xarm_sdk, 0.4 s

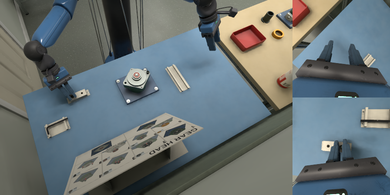R 448 -291 38, 51 26 -82, 46 -89 0, 12. L 379 380 146, 35 40 -85, 75 -66 0, 47. Base. Camera 832 -62 763, -38 12 -92, 23 97 3
right.set_servo_cartesian([448.4, -290.7, 38.2, -179.9, -34.6, 27.1])
right.set_gripper_position(112)
left.set_servo_cartesian([379.4, 379.9, 145.6, -179.8, -32.0, 48.3])
left.set_gripper_position(428)
base.move(0.0, 0.0, 0.0)

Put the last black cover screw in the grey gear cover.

right.set_servo_cartesian([447.8, -289.1, 50.1, -179.9, -34.6, 27.0])
right.set_gripper_position(0)
base.move(0.1, 0.1, 0.0)
